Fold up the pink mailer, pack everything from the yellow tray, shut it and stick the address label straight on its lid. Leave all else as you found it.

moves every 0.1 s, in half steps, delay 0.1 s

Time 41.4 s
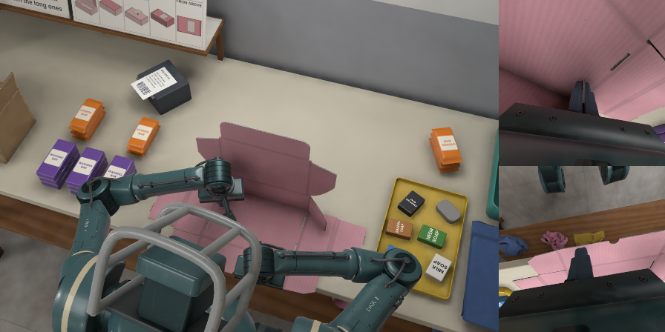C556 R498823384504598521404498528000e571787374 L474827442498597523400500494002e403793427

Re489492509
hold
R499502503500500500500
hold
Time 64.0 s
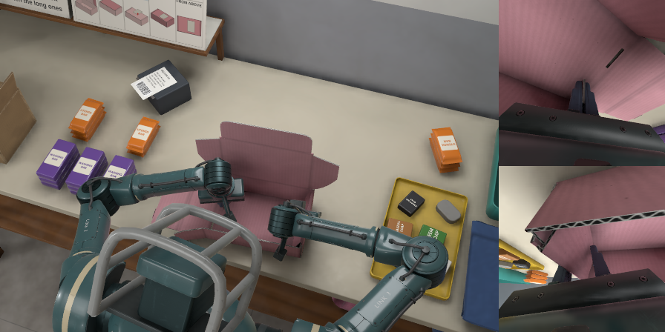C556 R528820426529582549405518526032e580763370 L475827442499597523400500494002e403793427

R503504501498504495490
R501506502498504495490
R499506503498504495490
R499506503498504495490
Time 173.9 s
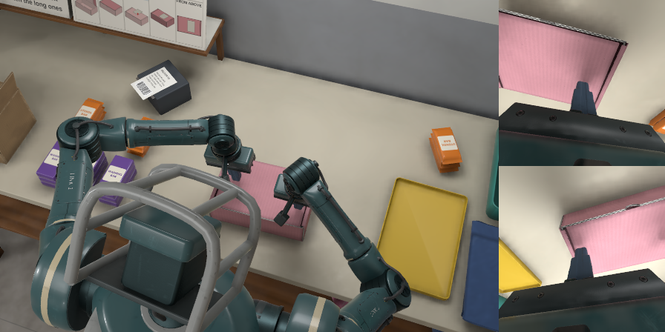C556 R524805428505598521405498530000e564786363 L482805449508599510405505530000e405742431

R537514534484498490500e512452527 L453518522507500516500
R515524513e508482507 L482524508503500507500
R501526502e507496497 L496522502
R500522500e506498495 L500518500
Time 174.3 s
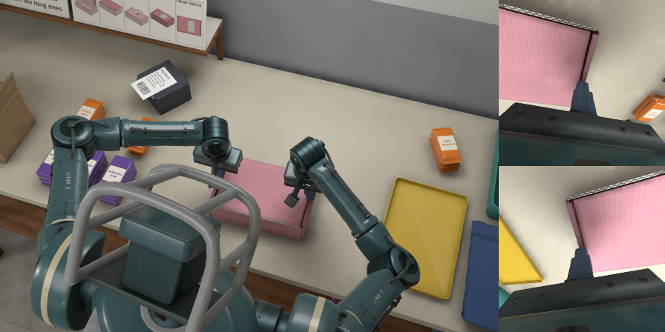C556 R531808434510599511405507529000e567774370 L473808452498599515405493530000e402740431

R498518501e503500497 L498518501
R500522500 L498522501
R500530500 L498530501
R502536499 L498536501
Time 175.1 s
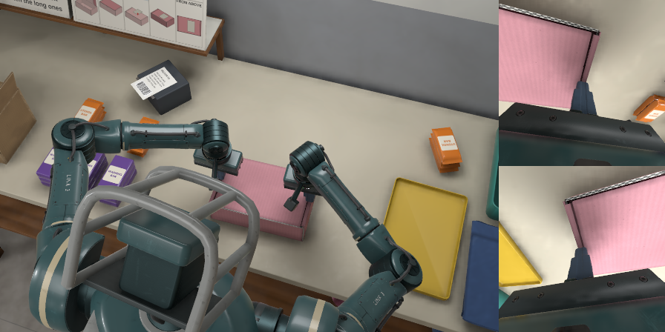C556 R530810434510599513405506529000e568774369 L474809452498599516405493530000e402741431

R500510500 L496512502
R498482505496500502500e504484509 L494486501
R486454526499492512500e499468522 L483452506500496496500
R472434550503482521500 L466428513503490488514
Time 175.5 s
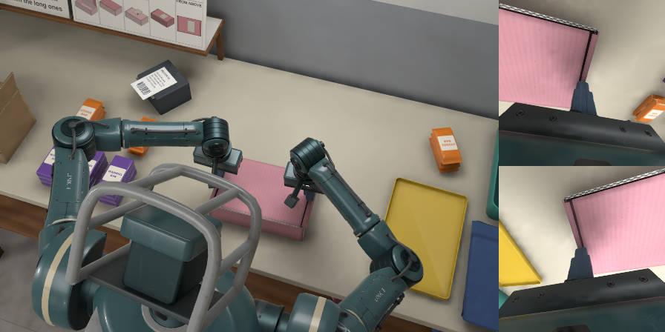C556 R530807435509599511404505529000e568773370 L473807453498599514405493530000e402741431

R457442570502474530500 L438446524502482481507
R453460581502472534500 L415474534504474474508
R455470571501474532500 L403486538505472472500e379502452
R461476550503480525500 L400486537505472472504e388500443
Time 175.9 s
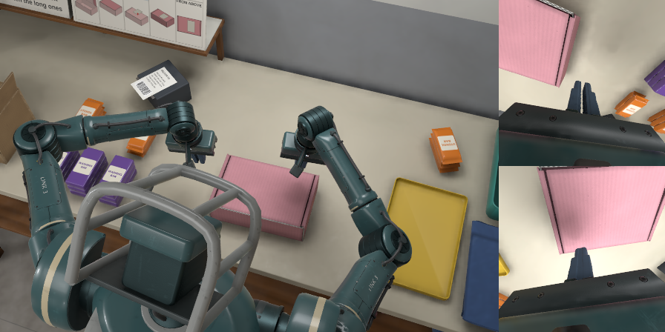C556 R522797450485598512402483511000e562766378 L458797458511598518401508515006e385738427

R477486528503488516500 L405484537505474472500
L407484538505474472504
L406482536503472472500
L402480536503472472500
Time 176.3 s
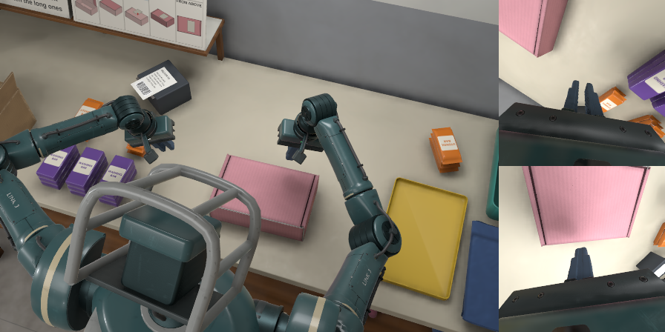C556 R518794455474596511404474503000e557763382 L438794466527593525404528497013e363739413

L402482536505472472500
L405482539505472472505
L404484541505472473500
L404484544505472473503
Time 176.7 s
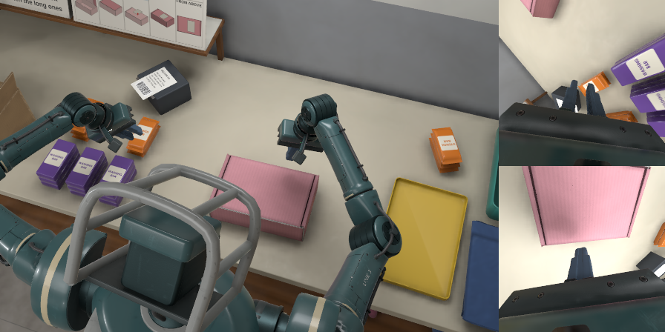C556 R518794455474596511404474503000e557763382 L417790474539585534415548479018e349740399

L404482541505472472500
L404480539505472472503
L404482541505474472500
L404486544505474472503
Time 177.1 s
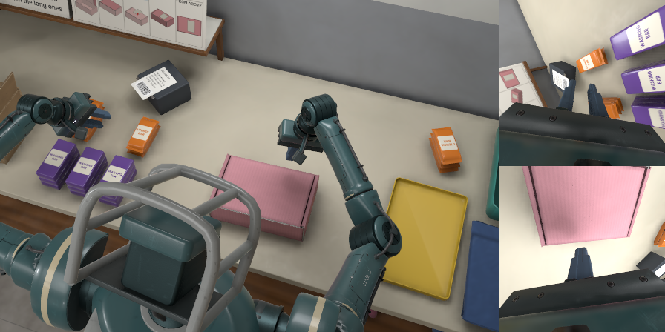C556 R518794455474596511404474503000e557763382 L397786482548575546432565465024e343739389

L402488545505472473500
L403486542504472474500
L417484535503476477500
L436488529503482483500
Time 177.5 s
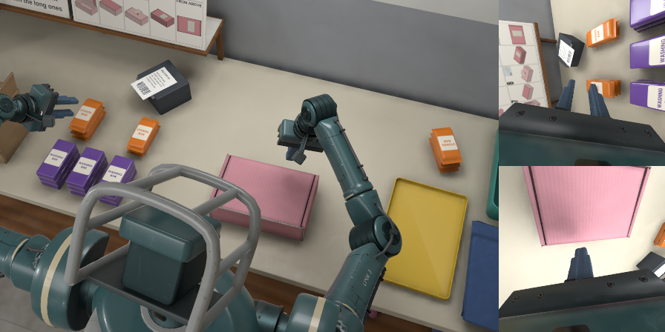C556 R518794455474596511404474503000e557763382 L376783491551563558455577456027e342739385

R500500500 L464492518502490490500
L488498508503496497505
hold
L501502497500500500500
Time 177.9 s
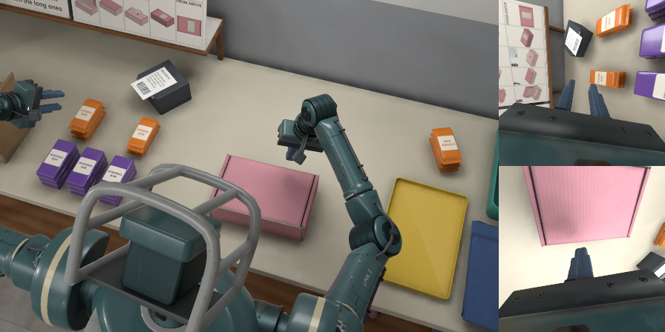C556 R518794455474596511404474503000e557763382 L370781495551559562462581455031e342739386

L500500500498500501497
L500500500
L500500500500500500500
hold
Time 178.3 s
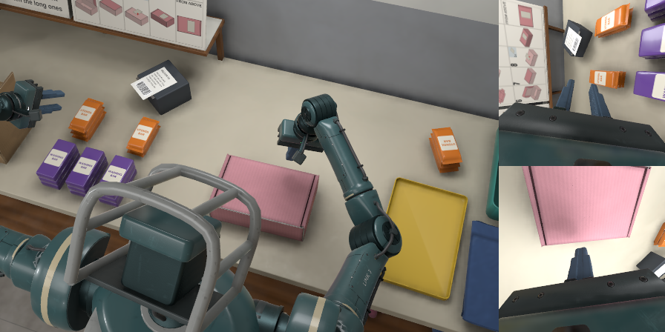C556 R518794455474596511404474503000e557763382 L370781495551559562462580454029e342739386

L500500500
hold
B499504492
B497512478
B495521463
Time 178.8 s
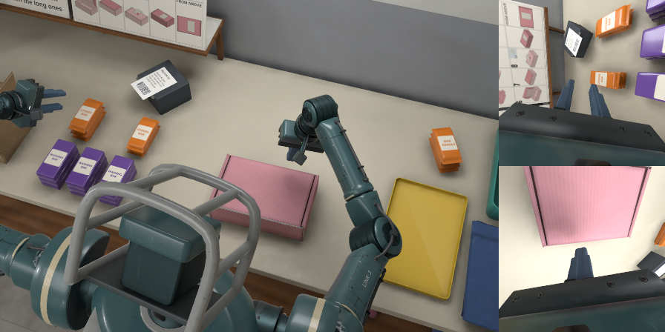C556 R519794454475596512404474505000e557763382 L371781496552559561462580455029e342739387

B494527453
B494530447
B494530446
B494528450
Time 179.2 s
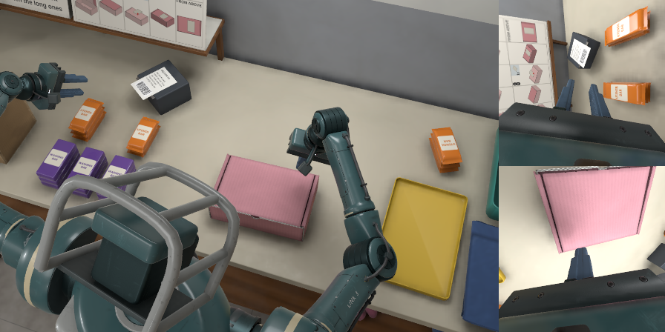C556 R525794447477596515405474518000e553763370 L385781509560559553456580461029e341739403

B495522460
B497515474
B499506489
hold
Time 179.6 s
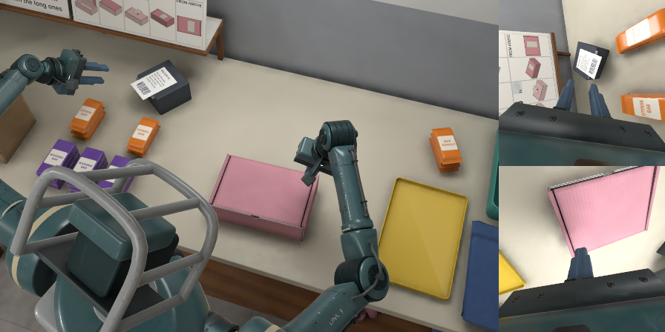C556 R528794441478596518408474528000e548763361 L396782517566559547452580465029e341739419

hold
hold
hold
hold
hold
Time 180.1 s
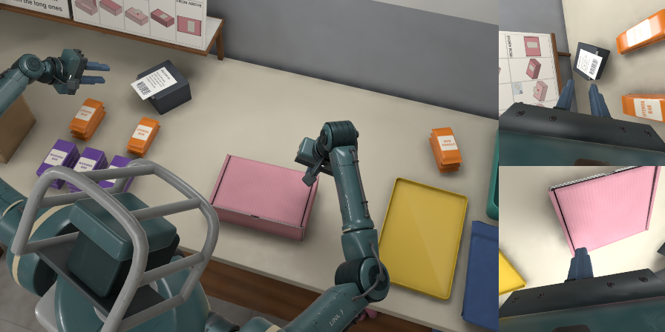C556 R529794441478596518408474528000e548763360 L396781517566559547452580465029e341739419

E508500
E529500
E554500
E567500
E558500
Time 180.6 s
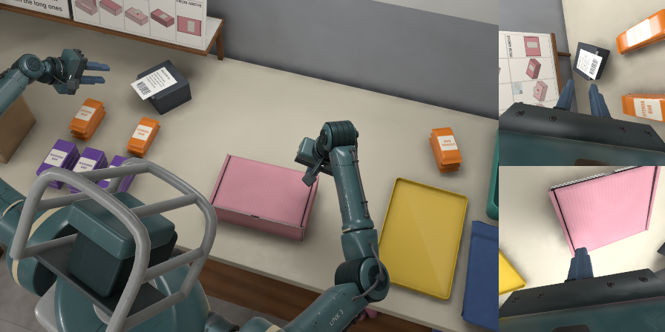C556 R529794441478596518408474528000e548763360 L396781517566559547452580465029e341739419

hold
hold
hold
hold
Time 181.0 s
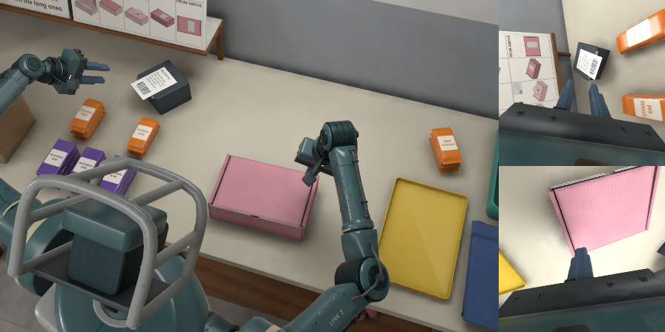C556 R529794441478596518408474528000e548763360 L396781517566559547452580465029e341739419

hold
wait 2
L516536508
L531572518500502500500
L537586522
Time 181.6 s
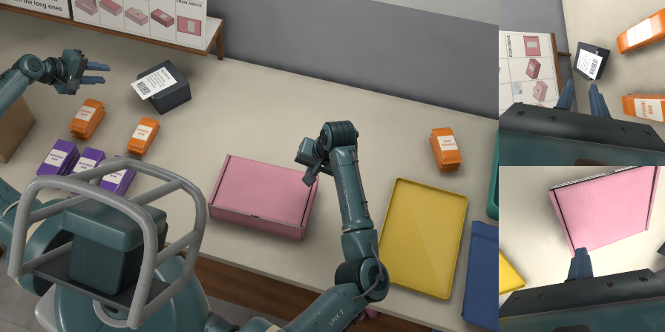C556 R529794441478596518408474528000e548763360 L397784518566559547452581466029e342740420

L532578519500502500500
L530568516
L527558513
L516534508
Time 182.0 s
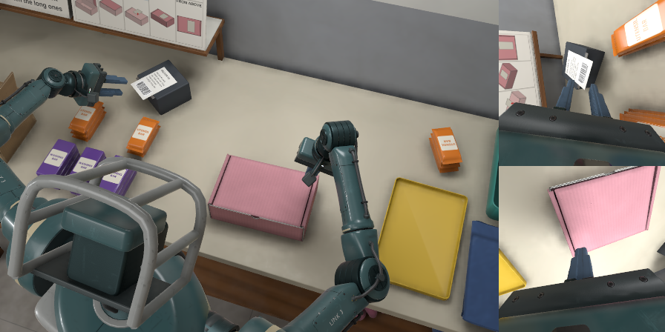C556 R529794441478596518408474528000e548763360 L404801522566559546451581466029e350746428

hold
hold
L500500500
hold
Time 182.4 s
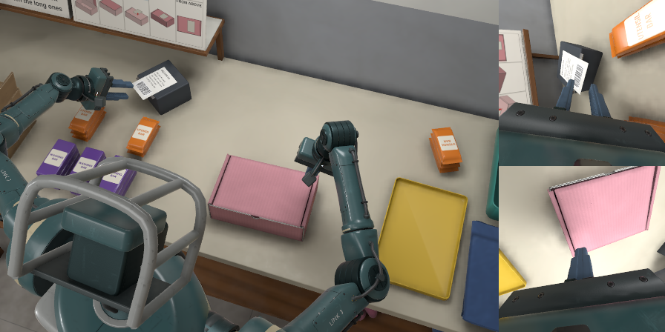C556 R529794441478596518408474528000e548763360 L406805523566559546451581466029e352748429

hold
hold
L510508509
L519518516501500497497
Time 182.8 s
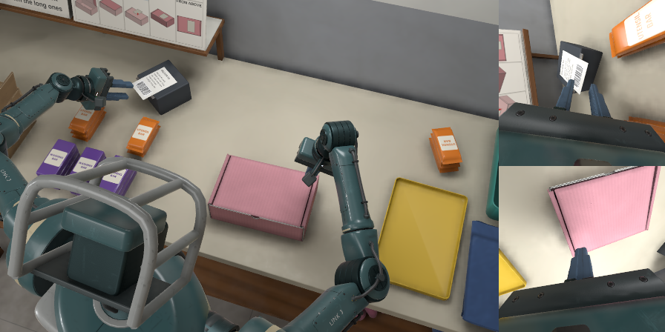C556 R529794441478596518408474528000e548763360 L406805523566559546451581466029e352748429

L525522518501500497507
L519522516500500500474e524526512
L519518516e525528509
L519518514e523526508
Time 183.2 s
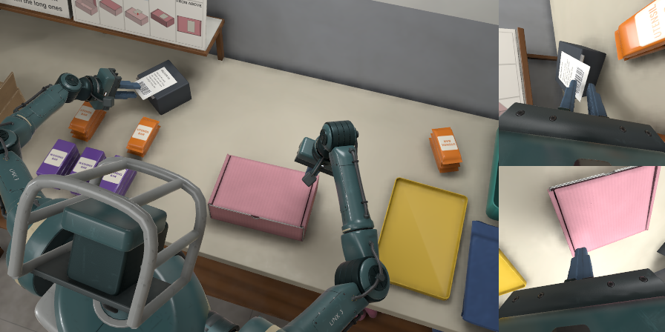C556 R529794441478596518408474528000e548763360 L411810527567559546452581466016e357752433

L512510508
L509504505
L508508503
L508504503
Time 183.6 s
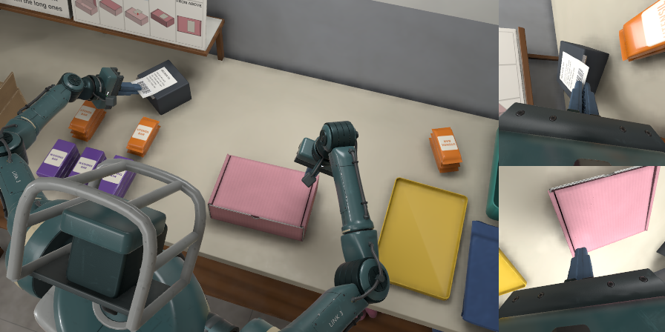C556 R528794440478596518408474528000e548763360 L412809528567557546453582467002e359755433

L508492503
L506478500
L498464494
L492434490
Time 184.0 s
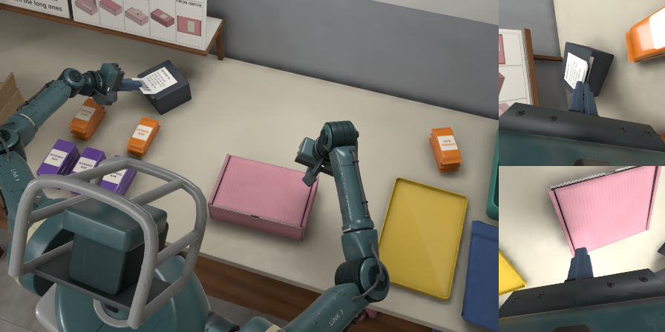C556 R529794441478596517408474528000e548763360 L413805529567558546452581467000e358753433

L479412485
L472400484
L468398481
L469404478500500500500
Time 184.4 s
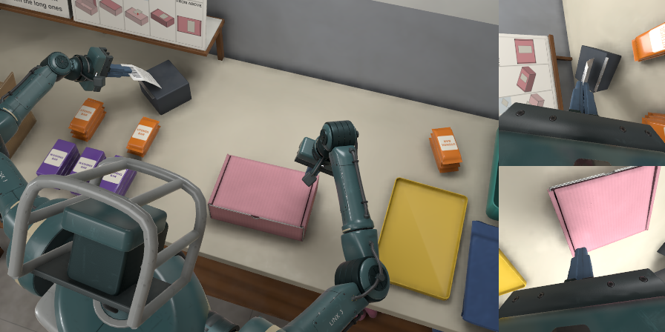C556 R529794441478596518408474528000e548763360 L409786525567559546452581466000e352746429

L477418481
L485436489
L493464494
hold
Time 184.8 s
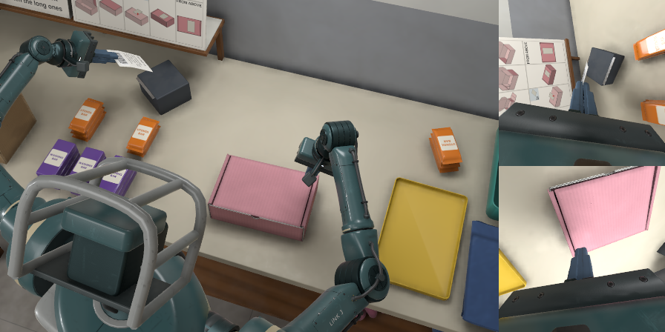C556 R529794441478596518408474528000e548763360 L404770522567559546452581466000e346741425

hold
hold
hold
L519504483502496499500
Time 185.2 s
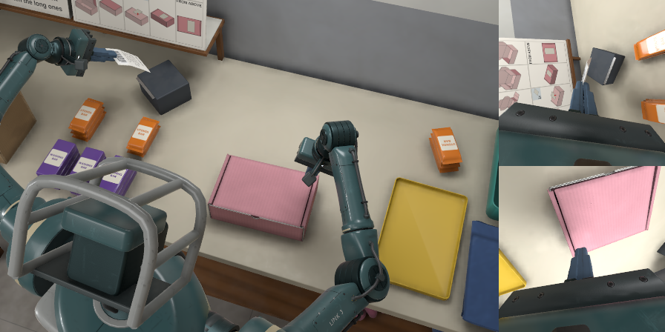C556 R529794441478596518408474528000e548763360 L404770522567559546452581466000e346740425

L539506464505492496500
R502500499 L558512446507488495500
R503500501 L567518436508486494500
L570518434508488494500
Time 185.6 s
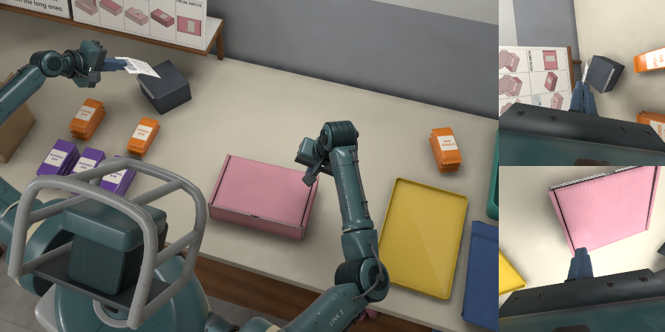C556 R529794441478596518408474528000e548763360 L413772514565555553456583466000e342739420

L566514440508488494500
L563512448506488493500
R501500502 L560510452506490493500
L558508452507490495500
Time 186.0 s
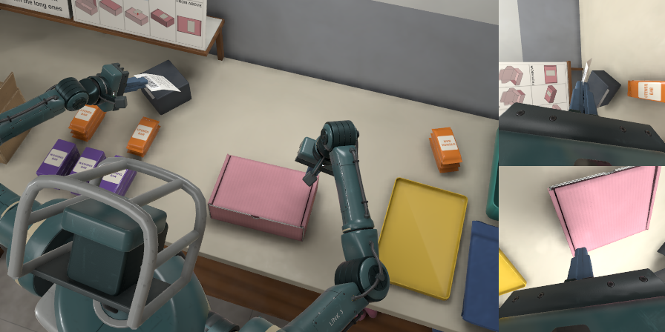C556 R529794441478596518408474528000e548763360 L427775501562549561463587468000e339738417

L562508446507488495500
L567504442508486492500
L570502439508486492500
R501502502 L572500438510486494500e536522541
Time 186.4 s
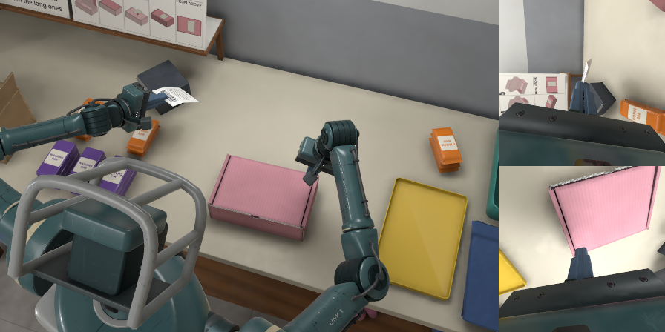C556 R529794441478596518408474528000e548763361 L441776489558544569469590469000e341740419

L575502435510484494500e549526551
L578504433510484492500e569544558
L580510431510486492500e583570555
L577510429508486494500e597590547
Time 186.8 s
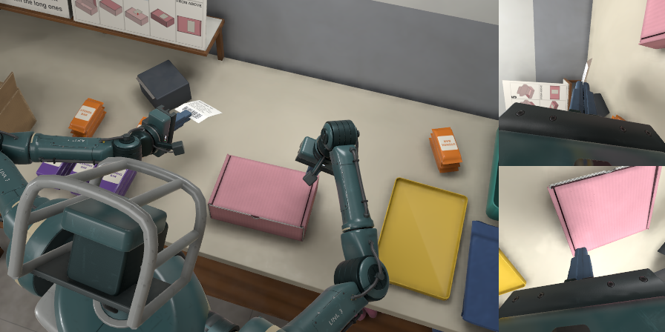C556 R529794442478596518408474528000e548763361 L457777475552536578477593473000e352747429

R501500502 L574510428508484494500e610604535
L574510426510484494500e620618513
L572514427510484494500e625628488
R500500500 L573516431508484494500e627626463
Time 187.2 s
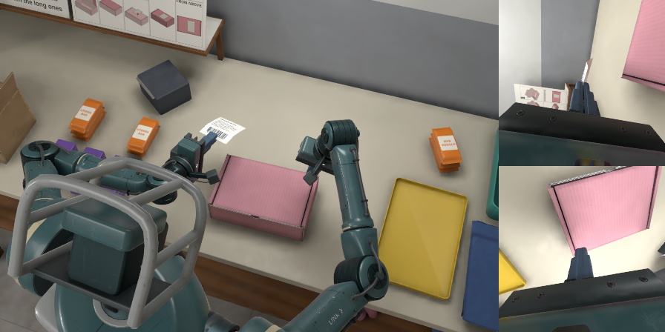C556 R529794442478596518408474528000e548763361 L473779459545528585484596477000e374768437

L577514429508484494500e630618442
R503500501500498500500 L578508427510486494500e628606422
L577508425510486492500e617590406
L575510430510486492500e606572394
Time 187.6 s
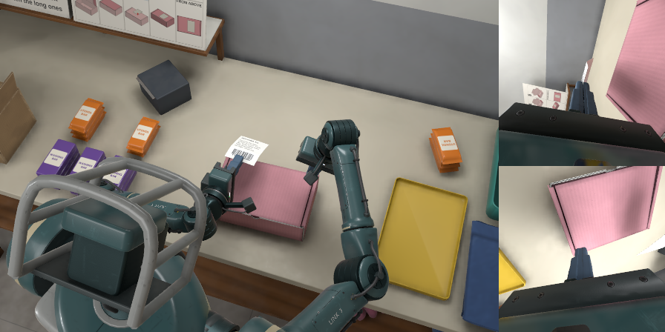C556 R530794442478596517407474527000e548763361 L489782444536521591490598482000e401793425

L562524440508488494500e574558396
R500500500 L542548455507492495500e535548406
R501498502 L521556472504496498500e502536426
L506552489e487522453
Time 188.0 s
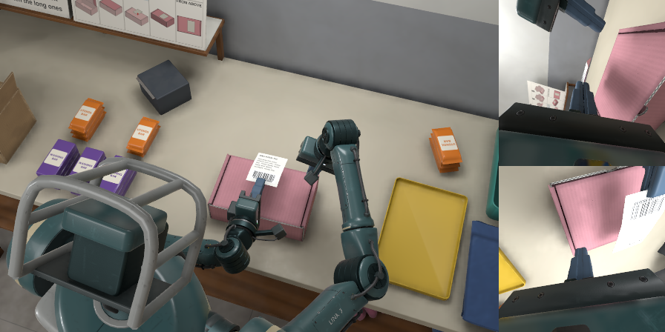C556 R530794442478596517407474527000e548763361 L500789433529515595495599486000e417806404

R501500502 L501536497
hold
hold
L500500500
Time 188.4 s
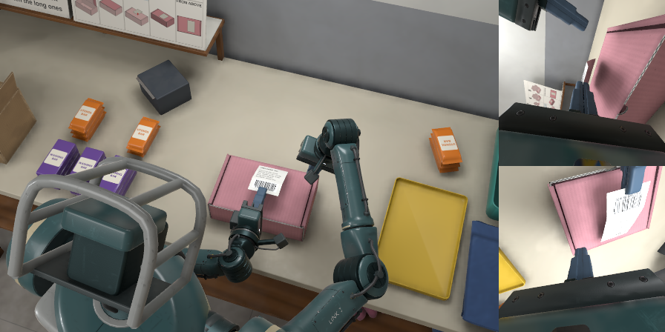C556 R530794442478596517407474527000e548762361 L501795432529514595495599486000e416809398

hold
hold
hold
R483506507 L497508497
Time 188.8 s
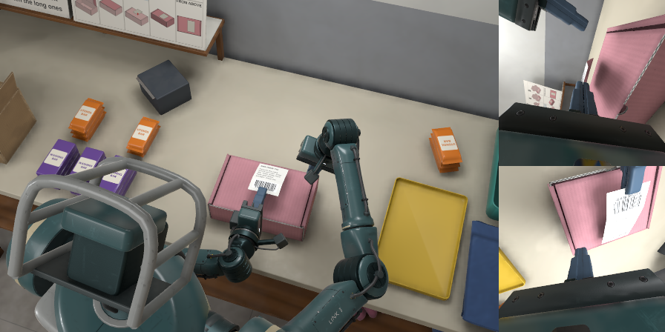C556 R530794442478596517407474527000e548762361 L501795432529514595495599486000e416809398

R463512515 L496518495
R445520523 L497528497
R434522525 L498532501
R429522527 L497532499
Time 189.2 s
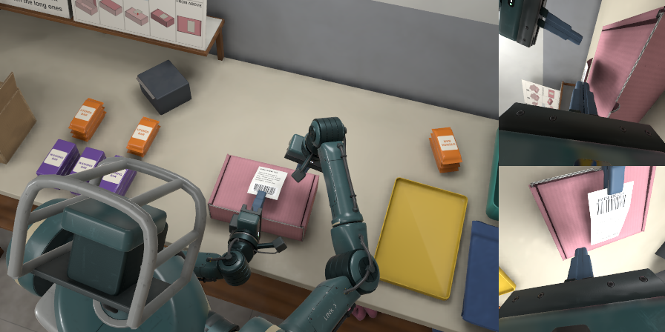C556 R521797446478596517407474527000e544763364 L500800432529514595495599486000e414810397

R432522528 L497526497
R445524525 L498524494
R464526517 L500524494
R480524508 L500520494e498500501
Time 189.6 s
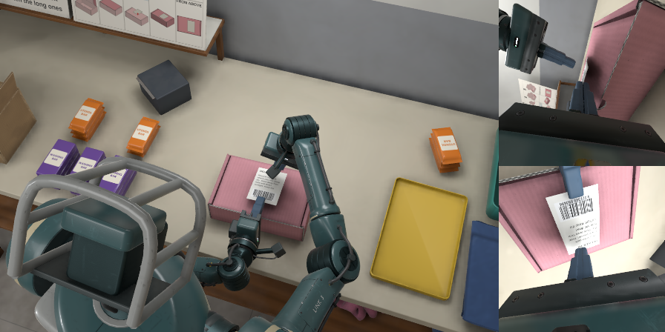C556 R508802451478596517407474527000e535765370 L500805431529514595495599486000e412811395

R491522504 L498514496
R496524500 L497508499
R499526498
R501526497
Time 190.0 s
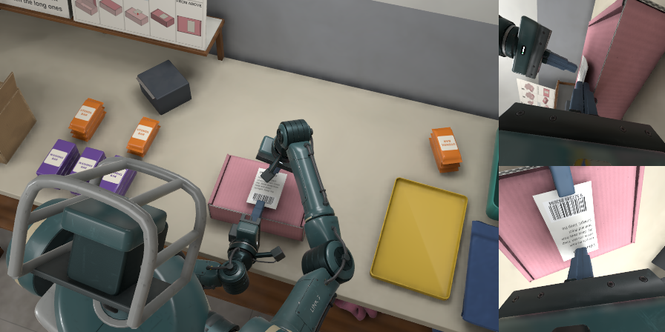C556 R506807452478596517407474527000e533767370 L499808430529514595495599487000e412811395

R502522499 L499502498500498500514
R500516500 L499498498500498500509
L498500496
L497500486
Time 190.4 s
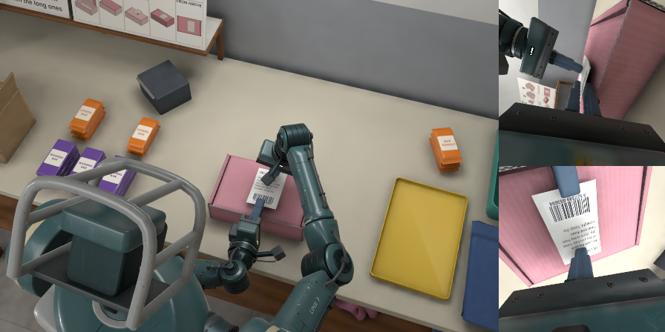C556 R506809452478596518407474527000e533768370 L499807430528514595496599487007e412811395

R500514500 L489498474500502500500
L476488469500508500500
R500516500 L462476481500514500500
L447466502500522500500e418488538
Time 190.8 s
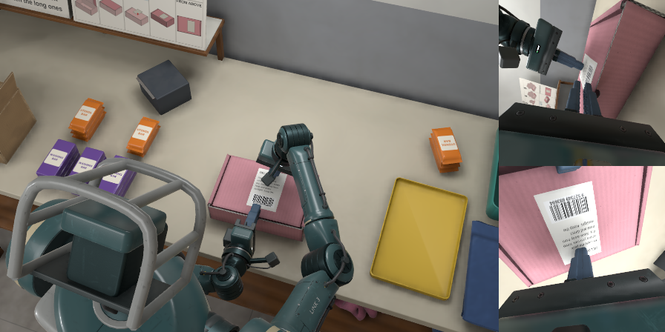C556 R506809452478596518407474527000e533768370 L496805425532514594495599487008e409812394

R500512500 L437462521500530500500e392474559
R499498498 L430460529500534500500
R498484494 L431460526500532500500e370454536
R492478471 L441462520500528500500e386456512
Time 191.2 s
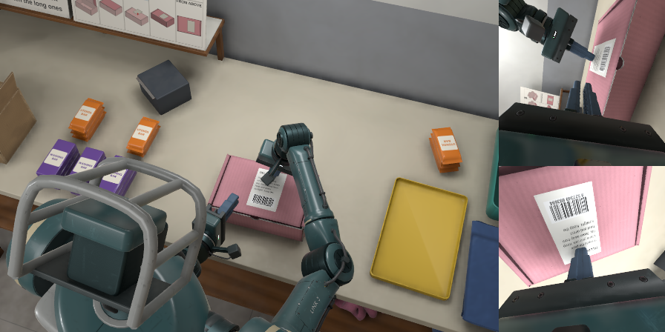C556 R506809451478596517407474527000e533768370 L482797429551514585492599488008e388807404

R487482447 L457470516500522500500e414460505
R489508453 L478484509e452474505
R491526473 L493494505e485490500
R495528489 L501500502502500499500e499500498
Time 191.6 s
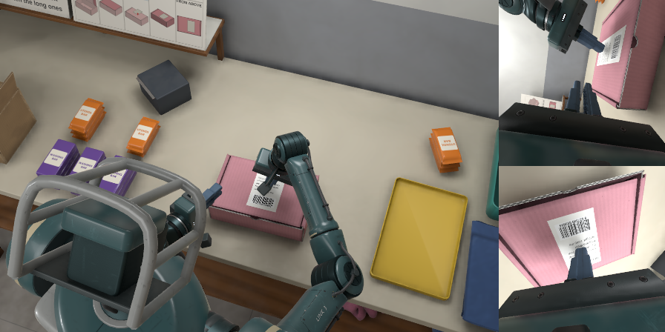C556 R504808443478596518407474527000e538772365 L474792432562515577491599489008e369799406

R498518496
R502498499 L500500500500500500500
R501482497
R493476477e516494491
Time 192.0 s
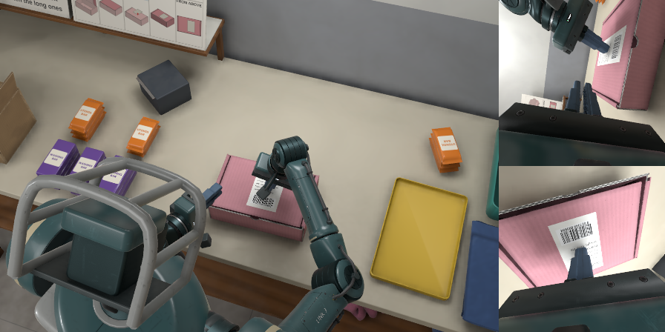C556 R504809442478596517407474527000e538774363 L474792432562514577491599489008e369798406

R484482455 L500500500
R485506454
R490526471
R497528486
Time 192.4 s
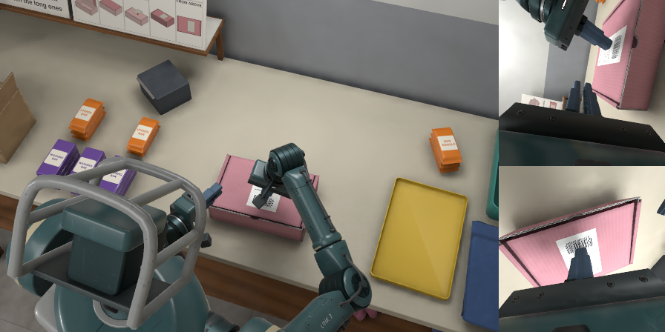C556 R501808435478596518407474527000e541775359 L474792432562514577491599489008e369798406

R500520496
R502512499
hold
hold
R503486497497500499514 L492496512500500500511e489500494
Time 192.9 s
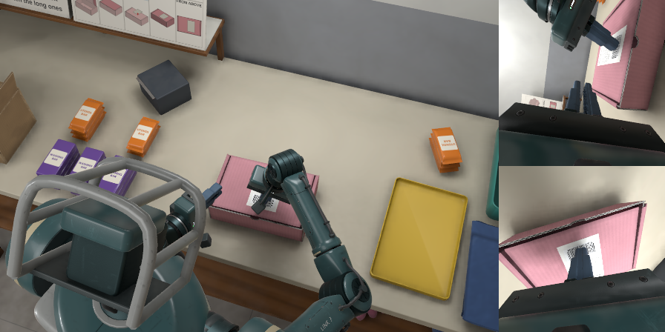C556 R501810434478596518407474527000e542777358 L474792432562514577491599489008e369798406

R506458493497500499522 L483490522500500500529e478496488
R516432487 L474486530e468486490
R529424477500500500523 L469482534500500500535e463478494
R549440461 L465482536e458476493
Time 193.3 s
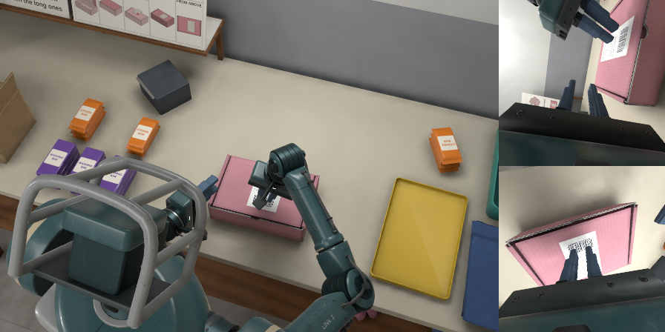C556 R502802432478596517407474527020e543774359 L471790436562514577491599489029e365797405

R567460447500500500517 L464484534500500500528e459476491
R576470437e566476438 L468486528e467480488
R575468435500500500516e569466431 L476488521e475488486
R577466434e565458428 L486492512e487494490
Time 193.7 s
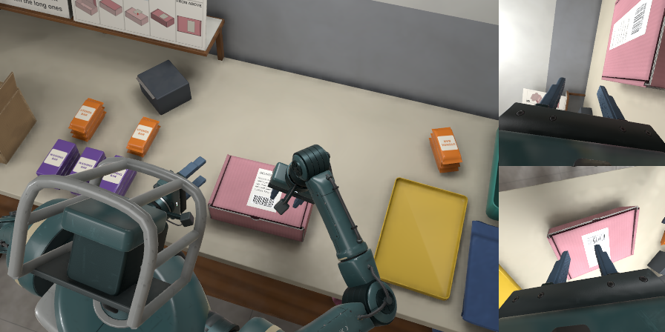C556 R515792422478596518407474527046e554770350 L464787443562515577491599489065e356792403

R576468436498498501511e553464429 L495498504
R563476448e538476439
R547484461500500500500
R524492479
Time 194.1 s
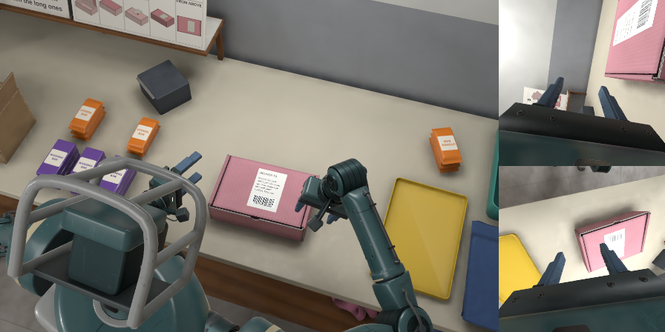C556 R530786409478596517407474527066e565763335 L462786445562514577491599489066e355791402

hold
R500500500
hold
hold
